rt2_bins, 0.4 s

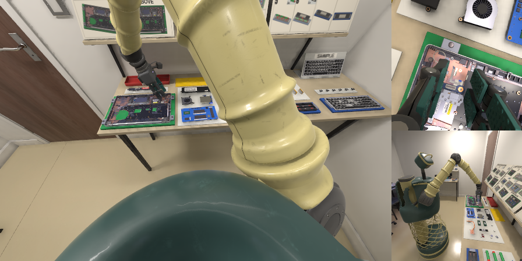R 744 -133 77, -10 -32 -94, -94 33 -1, 33. Base. Head -27 54. Camera 115 -33 540, 53 -27 -81, -45 -89 0

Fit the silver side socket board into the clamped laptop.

0 147 198 126 129 127 125 200 128 128 128 128 128
